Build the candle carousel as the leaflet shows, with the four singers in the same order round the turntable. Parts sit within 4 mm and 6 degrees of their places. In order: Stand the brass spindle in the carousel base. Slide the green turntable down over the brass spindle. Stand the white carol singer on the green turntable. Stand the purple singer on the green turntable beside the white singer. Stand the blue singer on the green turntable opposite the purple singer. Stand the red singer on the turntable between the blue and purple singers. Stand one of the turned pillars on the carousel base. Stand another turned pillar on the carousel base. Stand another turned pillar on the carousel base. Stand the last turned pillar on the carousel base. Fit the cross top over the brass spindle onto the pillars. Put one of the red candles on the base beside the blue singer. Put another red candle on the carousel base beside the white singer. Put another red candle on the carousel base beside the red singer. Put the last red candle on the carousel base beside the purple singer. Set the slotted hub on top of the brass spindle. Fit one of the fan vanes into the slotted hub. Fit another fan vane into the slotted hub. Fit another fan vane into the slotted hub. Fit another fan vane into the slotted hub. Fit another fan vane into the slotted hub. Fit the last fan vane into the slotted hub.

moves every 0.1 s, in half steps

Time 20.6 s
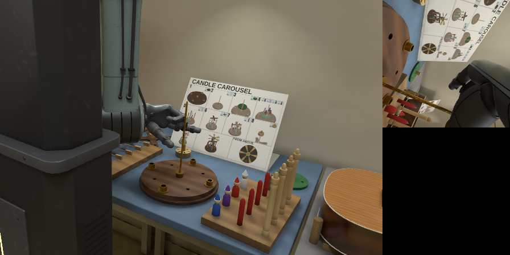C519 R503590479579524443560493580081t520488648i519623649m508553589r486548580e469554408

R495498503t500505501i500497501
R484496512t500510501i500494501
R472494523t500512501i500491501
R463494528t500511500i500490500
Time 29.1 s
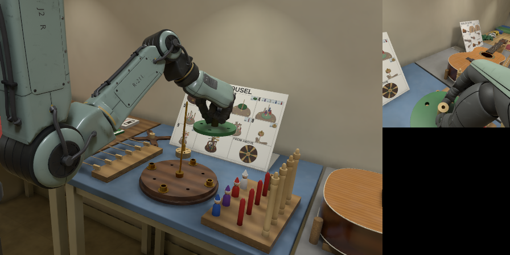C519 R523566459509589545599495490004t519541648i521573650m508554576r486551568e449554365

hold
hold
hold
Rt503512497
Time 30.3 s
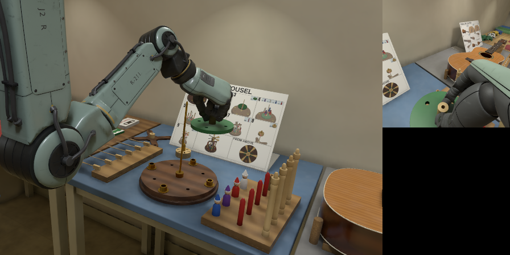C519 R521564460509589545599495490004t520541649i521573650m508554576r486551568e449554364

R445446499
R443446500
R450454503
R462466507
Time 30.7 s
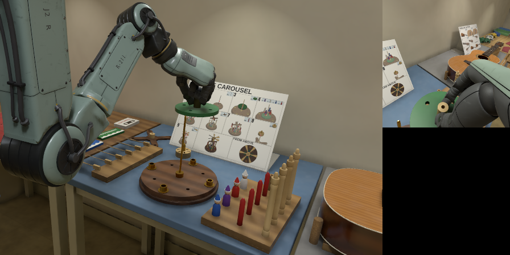C519 R509553460510589545599494490004t520541649i521573650m508554576r486551568e449554366

R475476509
R487488506
hold
hold
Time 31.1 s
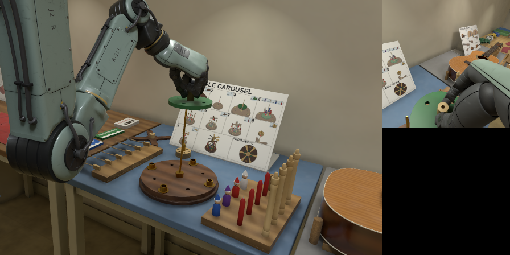C519 R506549461509589545599495490004t520541649i521573650m508554576r486551568e450554368

hold
R499500513
R496500531
R495500548501498502500
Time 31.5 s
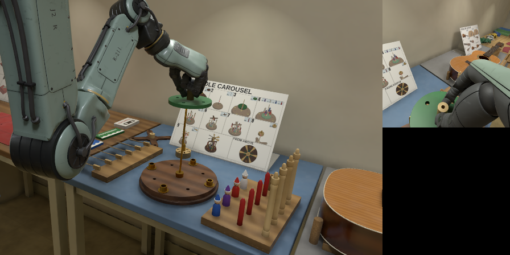C519 R505549464509589545599495490004t520541649i521573650m508554576r486551568e451554371

R494502558
R496502557501498502500
R497502547501496502500
R496504531
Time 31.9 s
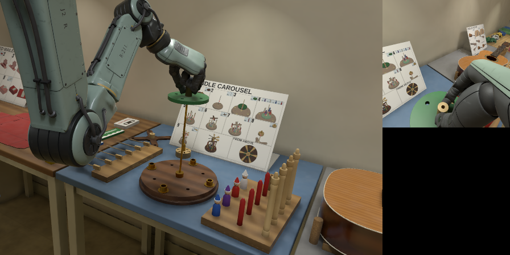C519 R504550476507589545600496492004t520541649i521573650m508554576r486551568e453553380

R498506515
R499504506t501512496
hold
hold
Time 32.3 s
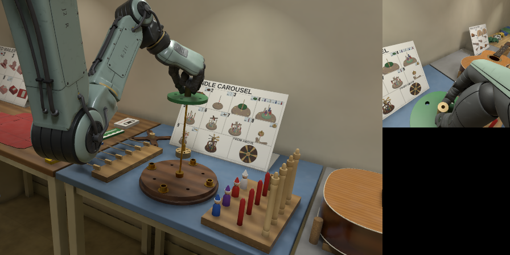C519 R504551478507589546600496493004t520541648i521573650m508554576r486551568e453553381

hold
R500502500
R500506500
R500510500
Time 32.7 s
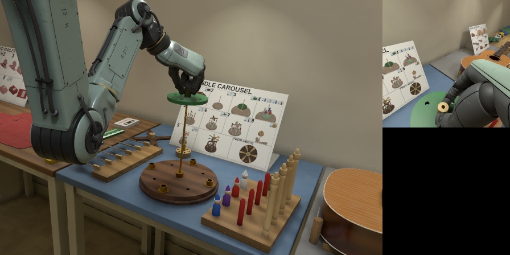C519 R504552479507589546600496493004t520541648i521573650m508554576r486551568e453553381

R500512500
R499510498
R499510498
R499510498
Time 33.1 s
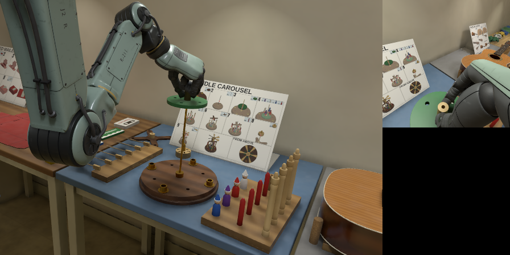C519 R504554478507589546600496493004t520541648i521573650m508554576r486551568e452553379

R500510500
R500510500
R502512499
R502510499
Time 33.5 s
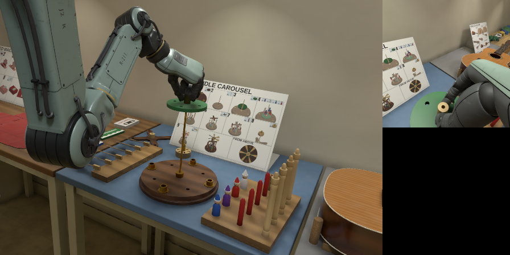C519 R504557478507589546600496493004t520541648i521573650m508554576r486551568e452553378

R499504498
hold
hold
hold
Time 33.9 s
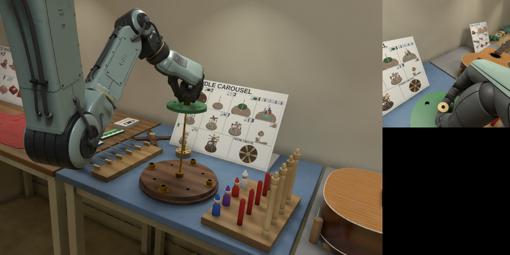C519 R504557478507589546600496492004t520541648i521573650m508554576r486551568e452553378

R500516500
R500534500
R498550501
R497562499
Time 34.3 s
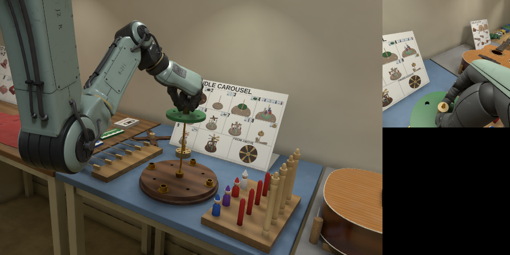C519 R504566478507589546600496493004t520541648i521573650m508554576r486551568e451554374

R497572499
R497578502500502500500
R494578502
R494578499
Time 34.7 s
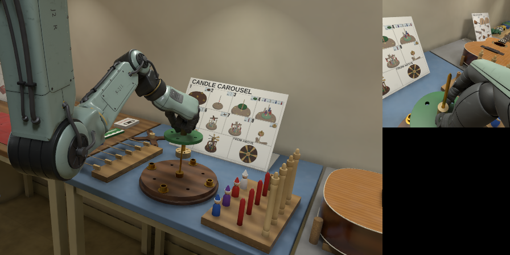C519 R503584479507589545600497492004t520541648i521573650m508554576r486551568e450554369

R496580498
R499580498
R498576501502502499500
R497568502
